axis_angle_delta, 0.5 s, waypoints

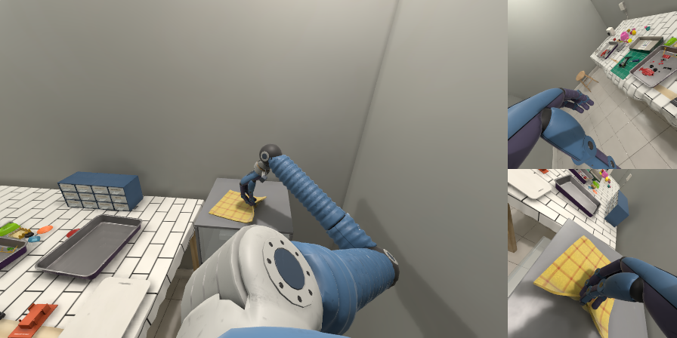R 52 -834 173, -18 6 -98, 94 -30 -18, 0, tips 15 38 143, 23 46 141, 6 47 143, -10 42 138. L 752 -115 439, 0 0 -100, -100 0 0, 116, tips 15 27 139, 23 -111 142, 6 -111 142, -10 -112 137. Camera 14 -97 696, 5 -90 -44, -100 -7 3

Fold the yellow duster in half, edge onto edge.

right position: 4.6 -1.5 0.4; rotation: 0.32 0.95 0.00 8.2; thumb: 0.1 1.3 -0.2; index: -0.1 -0.5 -0.2; middle: -0.1 -0.8 -0.3; ring: 0.0 0.0 0.0
left position: 0.0 0.0 0.0; rotation: -0.47 -0.87 -0.11 0.2
